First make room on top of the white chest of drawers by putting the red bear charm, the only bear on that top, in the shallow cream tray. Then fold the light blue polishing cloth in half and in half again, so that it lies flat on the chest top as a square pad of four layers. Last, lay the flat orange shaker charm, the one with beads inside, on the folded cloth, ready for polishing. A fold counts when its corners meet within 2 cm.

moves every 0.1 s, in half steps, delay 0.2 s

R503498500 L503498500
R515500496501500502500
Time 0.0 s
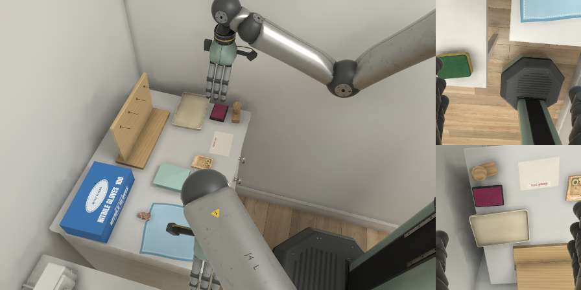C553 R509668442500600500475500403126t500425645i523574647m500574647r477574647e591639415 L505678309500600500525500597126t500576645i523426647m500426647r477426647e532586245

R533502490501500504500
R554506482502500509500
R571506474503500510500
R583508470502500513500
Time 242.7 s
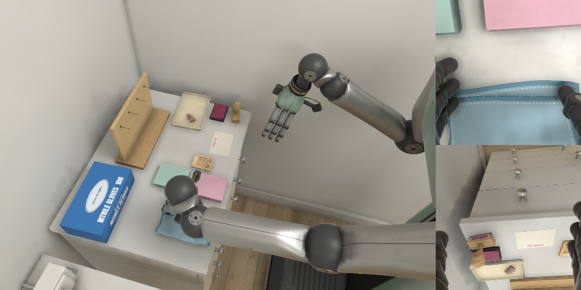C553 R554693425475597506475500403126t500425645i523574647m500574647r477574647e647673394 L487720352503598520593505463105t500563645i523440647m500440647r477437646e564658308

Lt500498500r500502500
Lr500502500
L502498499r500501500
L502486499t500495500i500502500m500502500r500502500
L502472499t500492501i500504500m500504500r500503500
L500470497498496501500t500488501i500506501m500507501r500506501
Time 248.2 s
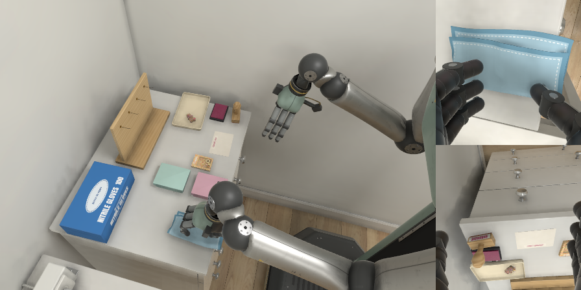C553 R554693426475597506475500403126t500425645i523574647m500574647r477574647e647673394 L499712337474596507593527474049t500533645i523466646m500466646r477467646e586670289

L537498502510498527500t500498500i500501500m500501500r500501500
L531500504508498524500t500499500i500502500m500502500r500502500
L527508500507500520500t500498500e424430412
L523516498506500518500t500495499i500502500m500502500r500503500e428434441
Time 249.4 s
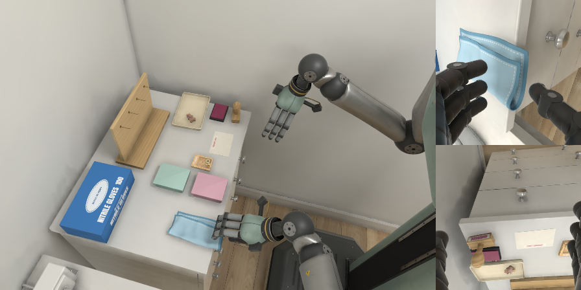C553 R554693425475597507475500403126t500425645i523574647m500574647r477574647e647673394 L515717336432571518569570484044t500531645i523470646m500470646r477470647e558646244

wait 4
L496516501
L489534498500502503500t500499500i500501501r500501500
L483538498t500497499i500501500r500502499
L480532500500502500500t500494499i500502500m500502500r500504499
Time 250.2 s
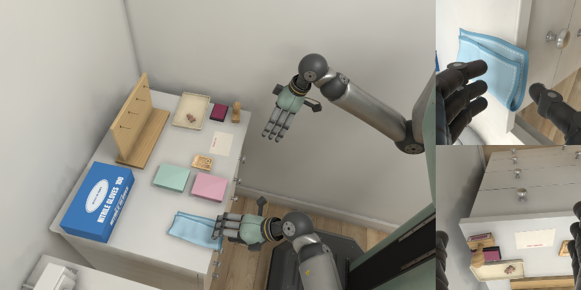C553 R554693425475597507475500403126t500425645i523574647m500574647r477574647e647673394 L514719336432571517569570483044t500531645i523470646m500470646r477470647e559647245

L474518502t500498500i500503500r500502500
L477504502t500499500i500501500m500501500r500501500
L488494501t500496500i500503500m500502500r500503500
L500490500t500498500
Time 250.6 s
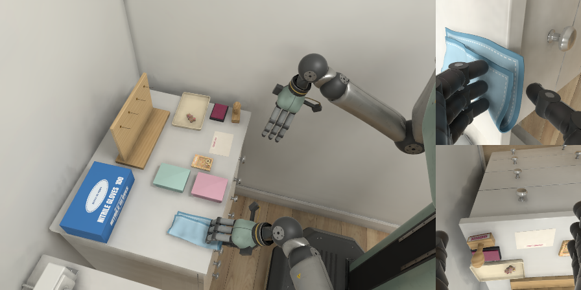C553 R554693425475597506475500403126t500425645i523574647m500574647r477574647e647673394 L510725336431570518568571482040t500528644i523471646m500471646r477472646e560649246

L504488499t500496500i500505500m500504500r500505500
L506488498t500496500i500505500m500504500r500505500
L506490498i500505500m500504500
L504492499i500504500m500504500r500503500
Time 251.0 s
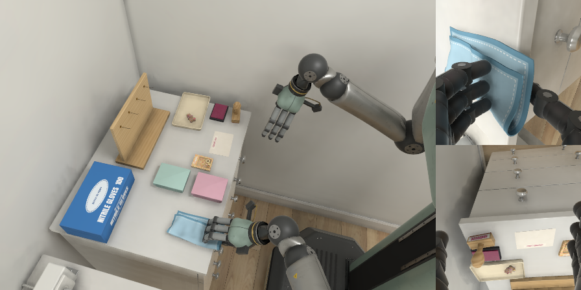C553 R554693425475597506475500403126t500425645i523574647m500574647r477574647e647673394 L508724336431571518568571482035t500526644i523474646m500473646r477475646e560648246

L503494500m500504500
Li500501500m500499500r500501500
Lt500496499i500502499m500501500r500502499
Lt500499500i500501500m500502500r500500501
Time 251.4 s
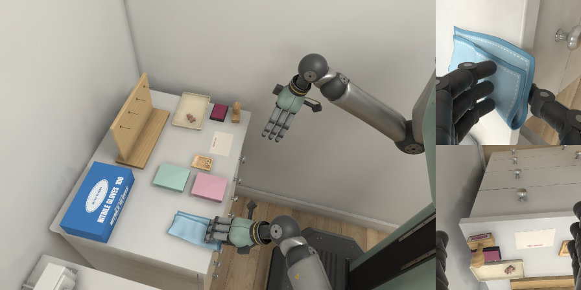C553 R554693425475597506475500403126t500425645i523574647m500574647r477574647e647673394 L508723336431571518568571482028t500523644i523479646m500477646r477479646e560648245

L503498500t500499500m500501500r500501500
Lt500499501i500502501m500501501r500502501
L504498499t500496501i500504501m500504501r500505500
L507498500i500505500m500508500r500505500
L507498500t500495500i500506500m500505500r500506500
L507498500t500495500i500506500m500506500r500505500
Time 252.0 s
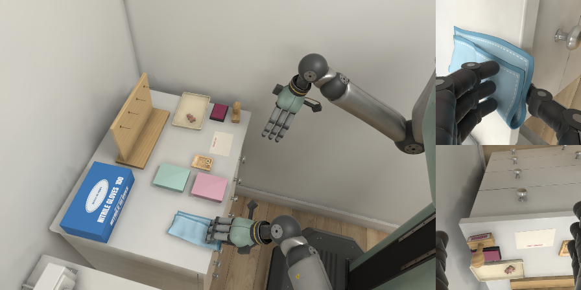C553 R554693425475597506475500403126t500425645i523574647m500574647r477574647e647673394 L509722336431571518568571482021t500519645i523483647m500480647r477483647e560648245

Lt500495500i500506500m500505500r500505500
L504498499t500495500i500506500m500505500r500506500
L506498498t500495500i500506500m500506500r500506500
Lt500495500i500506500m500505500r500506500
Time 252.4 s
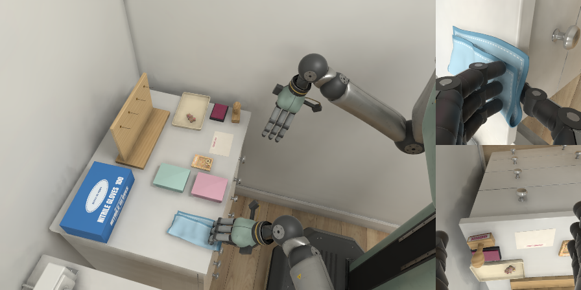C553 R554693425475597507475500403126t500425645i523574647m500574647r477574647e647673394 L509722336431571518568571482009t500514645i523489647m500487647r477489647e560648245

Lt500495500i500506500m500506500r500506500
Lt500495500i500507500m500506500r500506500
L503500500t500499499i500506499m500507499r500506499
Lt500499499m500508499
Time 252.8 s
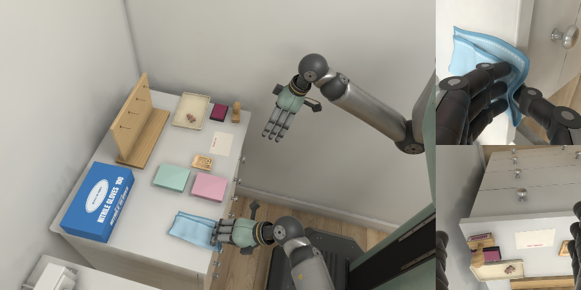C553 R554693425475597507475500403126t500425645i523574647m500574647r477574647e647673394 L510722335431570518568571482001t500510646i523494648m500492648r477494647e560648245

Lt500494498i500505498m500505498r500504498
hold
Li500504498e507506502
Le526518501
Le540528500
L503502500e544530502
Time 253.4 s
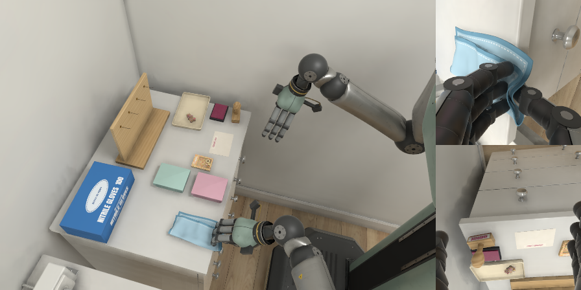C553 R554693425475597506475500403126t500425645i523574647m500574647r477574647e647673394 L510722335431570518568571483000t500511646i523496648m500493648r477497647e561648245

Le545530504
Le549530506
L496494501499500498500e535522504
L488480504497500492500e514508502
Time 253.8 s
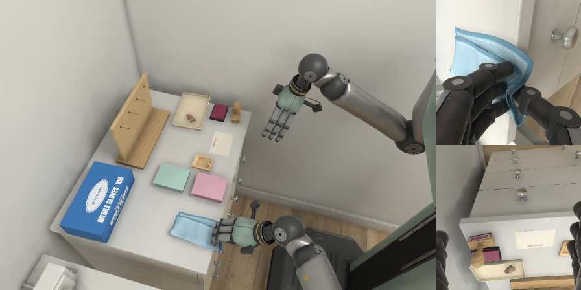C553 R554693425475597506475500403126t500425645i523574647m500574647r477574647e647673394 L510722335431571518568571483000t500510646i523497647m500492648r477497647e570654244

L482466509496500485500e514508505
L476460511495500476500e536526521
L474458509492500473500e557548552
L480462503492500473500e570560587
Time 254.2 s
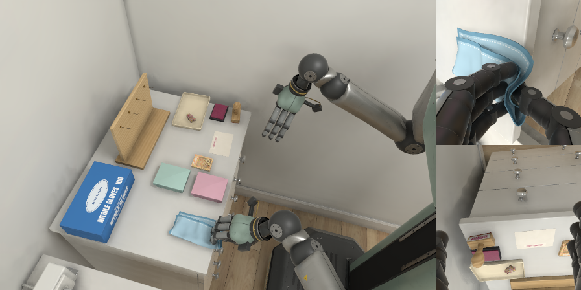C553 R554693425475597506475500403126t500425645i523574647m500574647r477574647e647673394 L509720336435574517572567481001t500511646i523500646m500493648r477499646e576657245

L480468500492500473500
L480474500491500472500
L477478502492500469500
L472482506490498467500
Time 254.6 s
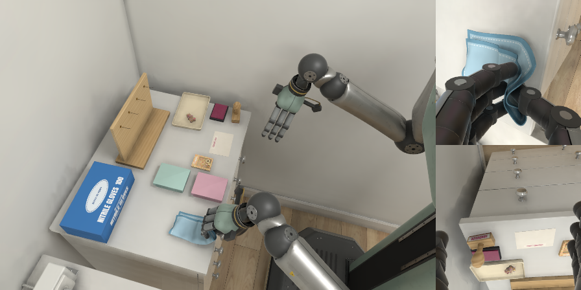C553 R554693425475597507475500403126t500425645i523574647m500574647r477574647e647673394 L504712338451586513583551478000t500510646i523500646m500493648r477499646e589669263

L470482510489500466500
L469484508490500467500
L469488508492500469500
L469494508490500470500
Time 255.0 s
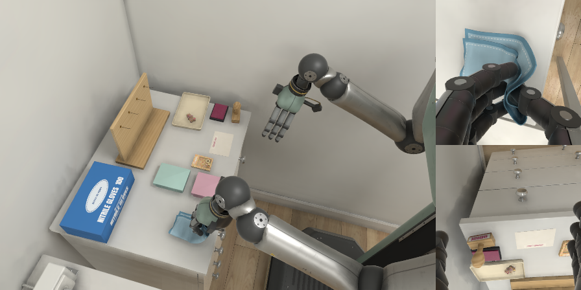C553 R554693425475597506475500403126t500425645i523574647m500574647r477574647e647673394 L498707339476597506594524475000t500510646i523500646m500493648r477499646e588670293

L467498510489500468500
L463504510490500467500
L463508510492500469500
L468512507492498473500
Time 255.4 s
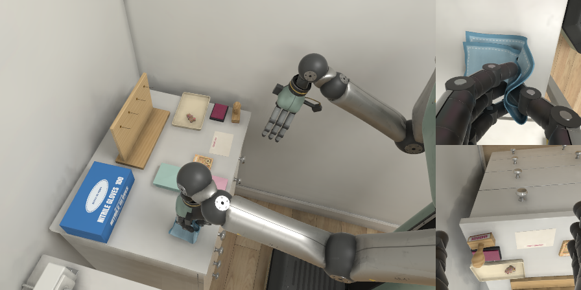C553 R554693425475597507475500403126t500425645i523574647m500574647r477574647e647673394 L491707341501600499597499475000t500510646i523500646m500493648r477499646e571662306

L475514504494500479500
L481518502498500487500
L484522502
L487524502499500498500
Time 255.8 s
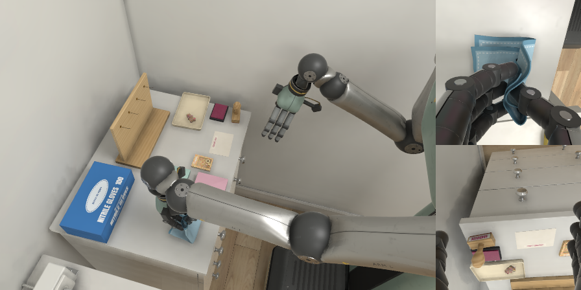C553 R554694426475597506475500403126t500425645i523574647m500574647r477574647e647673394 L485709343521598494594478475000t500510646i523500646m500492648r477499646e553649310

L488522504499500498500
L494512502
hold
hold
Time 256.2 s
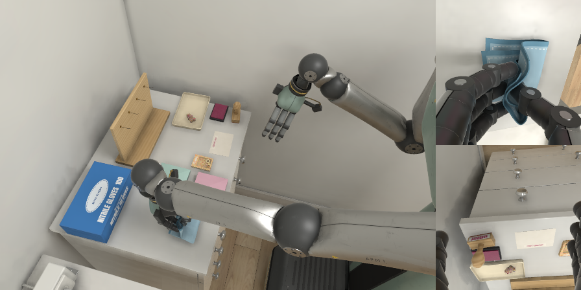C553 R554693425475597506475500403126t500425645i523574647m500574647r477574647e647673394 L481715343526596492593473476000t500510646i523500646m500492648r477499646e545640311

L502498499
L502498499
hold
hold
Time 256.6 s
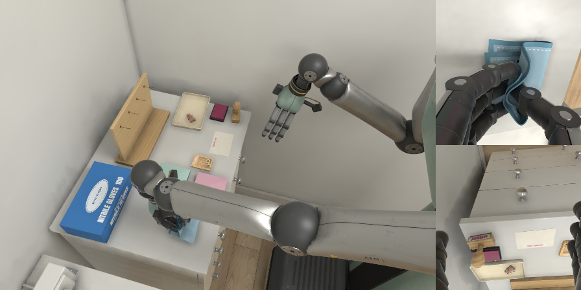C553 R554693425475597506475500403126t500425645i523574647m500574647r477574647e647673394 L480716344526596493593473476000t500510646i523500646m500492648r477499646e545640311

L498500501499500496500
L496500501500500493500
L494498502500500493500
L497498500499500496500
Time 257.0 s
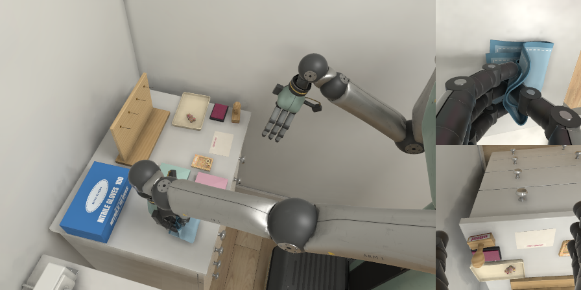C553 R554693425475597506475500403126t500425645i523574647m500574647r477574647e647673394 L480716344528596492593471476000t500510646i523500646m500492648r477499646e543637311

Le476454511
hold
hold
hold
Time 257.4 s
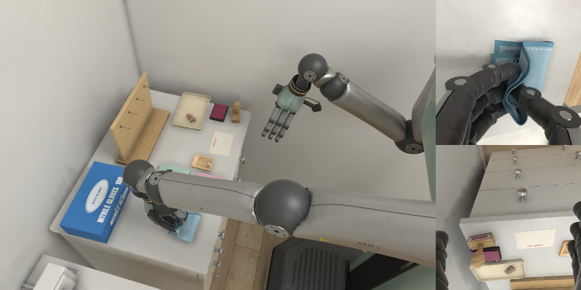C553 R554694426475597506475500403126t500425645i523574647m500574647r477574647e647673394 L478716344531595492592468476000t500510646i523500646m500492648r477499646e536625314

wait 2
Lt500495498i500499500m500504498r500499500
L505498496500500500500t500498498i500495500m500501498r500496500
Lt500501499i500491501m500498499r500492501
L506496498t500503499i500490501m500498499r500491501
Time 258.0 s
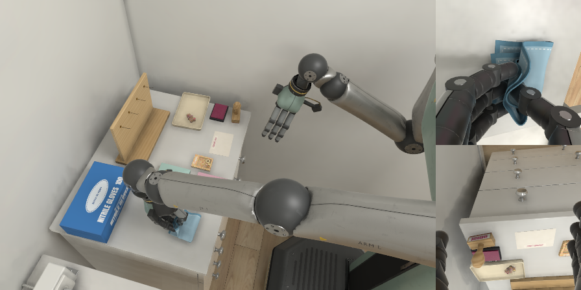C553 R554693425475597506475500403126t500425645i523574647m500574647r477574647e647673394 L478716344531595492592468476000t500510646i523500646m500492648r477499646e536624314

Lm500498499
Li500496500
Lt500501500
hold
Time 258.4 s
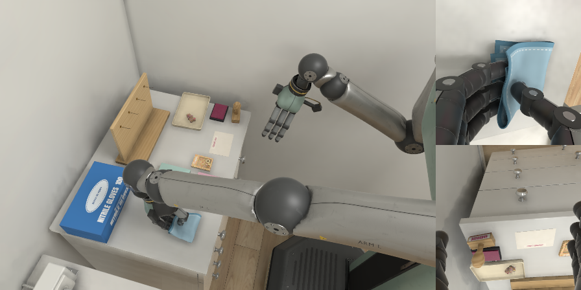C553 R554693425475597506475500403126t500425645i523574647m500574647r477574647e647673394 L479716344531595492592468476004t500512645i523490647m500490647r477490647e535623314

L503496498t500503500i500497500m500497500r500497500e506510498
L499494498501500504500t500504500i500496500m500496500r500496500e511526494
L499494498502500506500t500503500i500497500m500497500
L499494498502500506500t500505500i500495500m500495500r500495500
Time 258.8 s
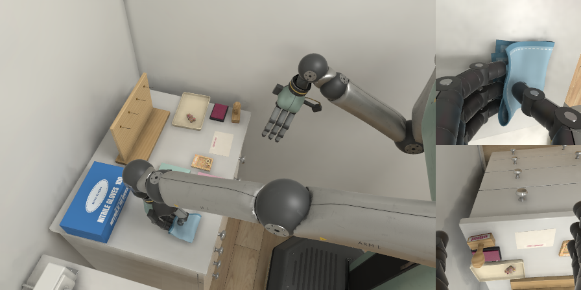C553 R554694425475597506475500403126t500425645i523574647m500574647r477574647e647673394 L478716344531595492592468476007t500513645i523488647m500488646r477489647e536625314

L497496500502500506500t500502500i500498500m500498500r500498500
L494496499502500506500t500505500i500495500m500495500r500495500
L497496500501500504500t500507500i500493500m500493500r500493500
Lt500507500i500493500
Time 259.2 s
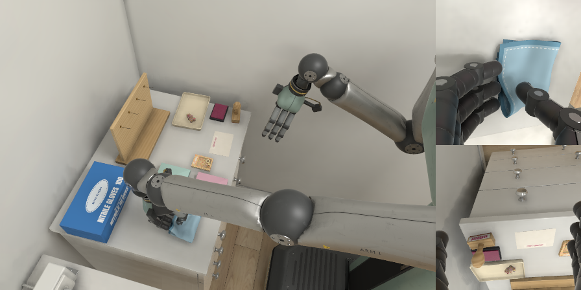C553 R554693425475597506475500403126t500425645i523574647m500574647r477574647e647673394 L476716345526596493593473475015t500517645i523484647m500484646r477484647e539631312

Lr500495500
hold
hold
hold
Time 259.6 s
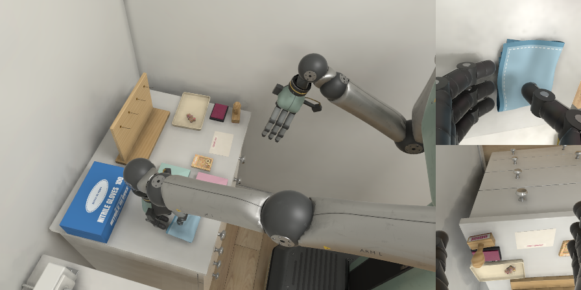C553 R554693425475597506475500403126t500425645i523574647m500574647r477574647e647673394 L476715345525597493593474475028t500524645i523477647m500478646r477477647e539632312

hold
L505496496
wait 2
L505498496
hold
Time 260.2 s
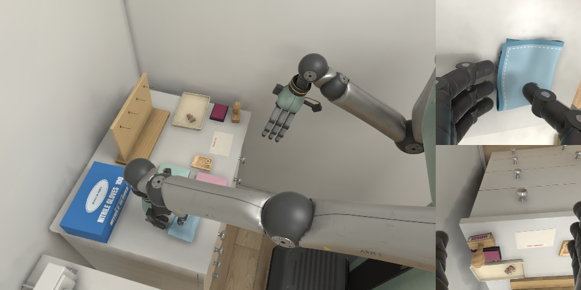C553 R554693425475597506475500403126t500425645i523574647m500574647r477574647e647673394 L476715345525597493594474475029t500524645i523477647m500478646r477477647e540632312

L503496498501500502500t500501500i500499500m500499500r500499500
L502482496503500508500
L499472488504500515500m500498500
L492476473503500518500t500502500i500499500r500499500
L481488462504500515500
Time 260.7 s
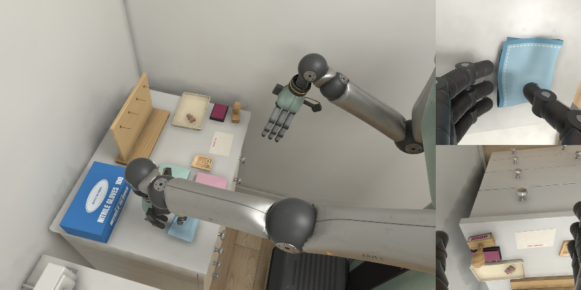C553 R554694426475597506475500403126t500425645i523574647m500574647r477574647e647673394 L475713344521598495594479475030t500525645i523476647m500477646r477476647e542637311

L474498455504500512500t500502500i500498500m500498500r500498500
L473504458503500510500i500499500m500499500r500499500
L479510466502500509500i500498500m500499500r500499500
L489516478502500506500i500499500m500499500
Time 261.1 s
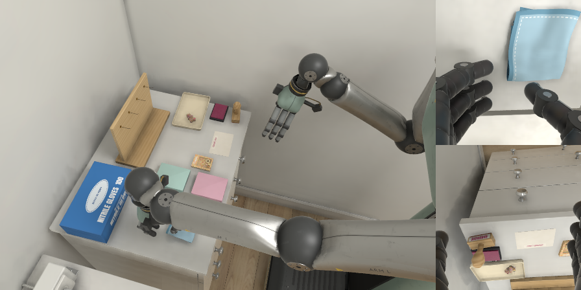C553 R554693425475597506475500403126t500425645i523574647m500574647r477574647e647673394 L470711336510599497596490475034t500527645i523475647m500475646r477475647e548645305

L497520490
L501520494
L503510498
hold
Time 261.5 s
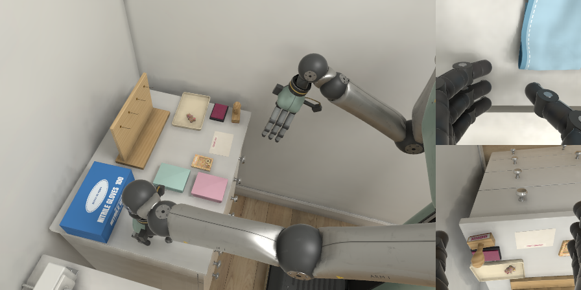C553 R554693425475597506475500403126t500425645i523574647m500574647r477574647e647673394 L468715332507600498596493475035t500527645i523474647m500474647r477475647e547646302

L503498500
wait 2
L502498506
L502498513
L503500518
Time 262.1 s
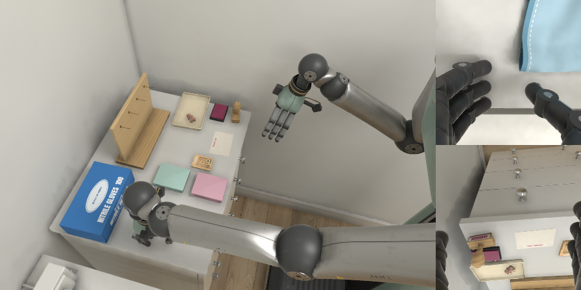C553 R554693425475597506475500403126t500425645i523574647m500574647r477574647e647673394 L468717332506600498596493475035t500527645i523474647m500474647r477475647e547646302

L504500515
L504500512
L504498509
L504498505
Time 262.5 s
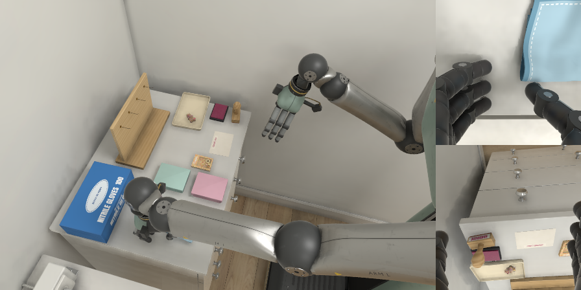C553 R554693425475597506475500403126t500425645i523574647m500574647r477574647e647673394 L468717335507600498596493475035t500527645i523474647m500474647r477475647e546645303

L503498500
hold
hold
L502484496t500501500i500499500r500499500
L501472494m500499500
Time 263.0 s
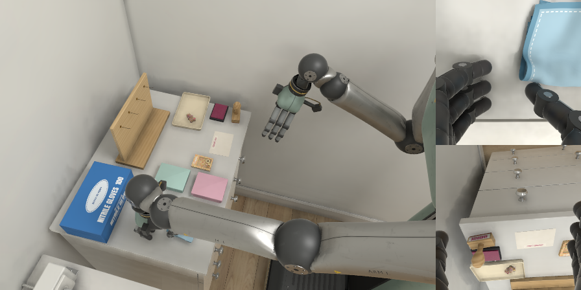C553 R554693425475597506475500403126t500425645i523574647m500574647r477574647e647673394 L468717337506600498596493475035t500527645i523474647m500474647r477475647e546644304

L505470506t500504500i500497500m500497500r500496500
L511474522499500498500t500501500i500499500m500499500r500499500
L518482537499500496500t500504500i500496500m500496500r500496500
L520488547499500496500t500501500i500499500m500499500r500499500
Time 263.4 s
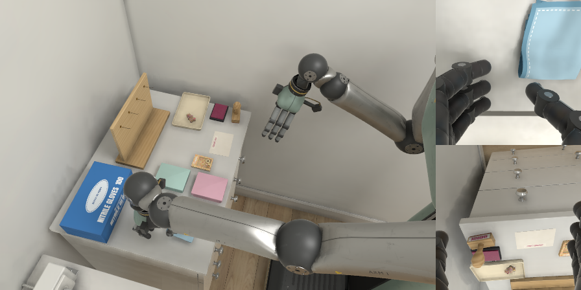C553 R554693425475597506475500403126t500425645i523574647m500574647r477574647e647673394 L468713336506600498597494475036t500528645i523473647m500474647r477474647e547645304

L519492546499500496500t500504500i500496500m500496500r500496500
L516492535t500507500i500494500m500494500r500493500
L510494517499500498500i500494500m500493500
Lm500495500
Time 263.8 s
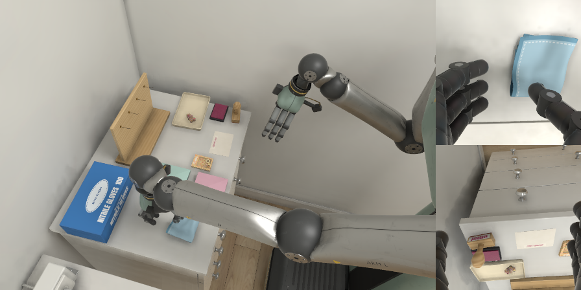C553 R554694426475597506475500403126t500425645i523574647m500574647r477574647e647673394 L472710346509600498596490475042t500531645i523470647m500471647r477471647e547643309

hold
hold
hold
hold
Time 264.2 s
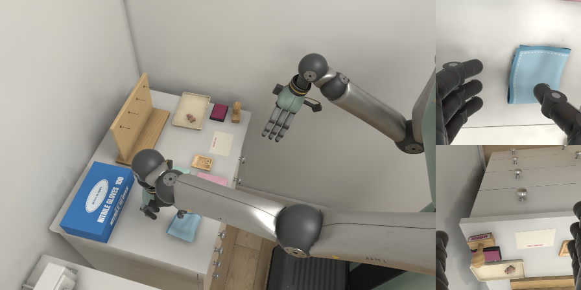C553 R554693426475597506475500403126t500425645i523574647m500574647r477574647e647673394 L473710348510599497596489475054t500536645i523465647m500465647r477465647e547643311

hold
L502500499
hold
L502498499
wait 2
L514500505t500503500i500497500m500497500r500497500
L526504511501500502500t500502500i500498500m500499500r500499500
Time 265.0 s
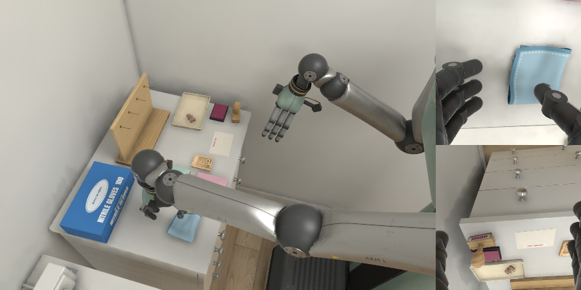C553 R554693425475597506475500403126t500425645i523574647m500574647r477574647e647673394 L473710348510599497596489475055t500537645i523465647m500464647r477464647e547642311

L532506513t500505500i500495500m500496500r500496500
L531504512501502502500t500501500i500499500m500499500r500499500
L528504511t500504500i500496500m500496500r500496500
L528506511501500502500t500501500i500499500m500499500r500499500
